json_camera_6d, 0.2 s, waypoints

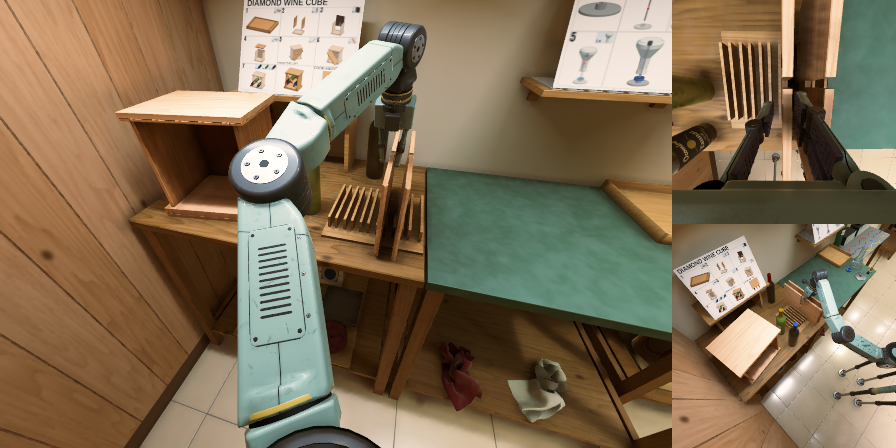R 142 -177 660, 9 61 79, 96 15 -23, 26. Base. Camera 506, 0 -78 -63
{"arm": {"position": [0.142, -0.177, 0.660], "rotation": [0.257, -0.776, 0.577, 0.962, 0.150, -0.226], "gripper": 0.026}, "base": [0.000, 0.000, 0.000]}

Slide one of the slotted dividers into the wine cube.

{"arm": {"position": [0.142, -0.154, 0.679], "rotation": [0.265, -0.690, 0.673, 0.963, 0.156, -0.219], "gripper": 0.026}, "base": [0.000, 0.000, 0.000]}
